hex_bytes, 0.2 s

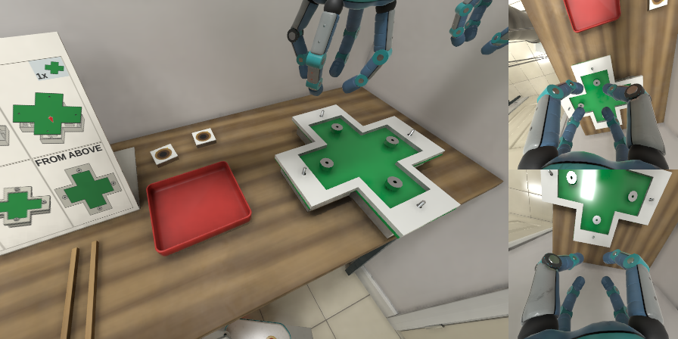R 353 118 369, -1 100 1, 16 0 99, 41, tips 0 -27 123, 28 0 123, 0 27 123, -27 0 123. L 91 124 259, 0 100 1, -81 0 59, 41, tips 0 27 123, 28 0 123, 0 -28 123, -28 0 123. Base. Head 5 49. Camera 367, 0 76 65, 100 0 0

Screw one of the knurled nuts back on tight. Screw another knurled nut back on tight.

7FD8038FE800800800ABC8008008008008008008008008008008008008057F9905800800800ABB800800800800800800800800800800800800800800800800800
